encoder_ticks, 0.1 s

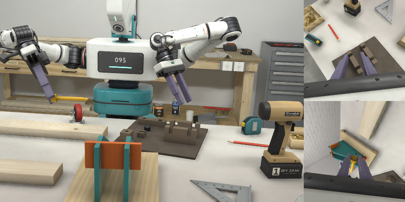R joints 113 42 -98 78 -66 53 -72, 660 -137 231, 52 54 -66, -76 -5 -64, 24. L joints 142 46 -115 137 99 -101 133, 359 286 158, 34 46 -82, 81 -59 0, 42. Torso joints 286. Base. Camera 1755 251 553, -96 -6 -28, -8 100 3
3333,2524,928,2932,1302,2648,1234,24,3664,2576,740,3605,3177,896,3557,42,286,0,0,2048

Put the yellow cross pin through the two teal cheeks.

3316,2511,930,2910,1303,2640,1220,0,3652,2548,748,3609,3185,907,3584,42,286,0,0,2048
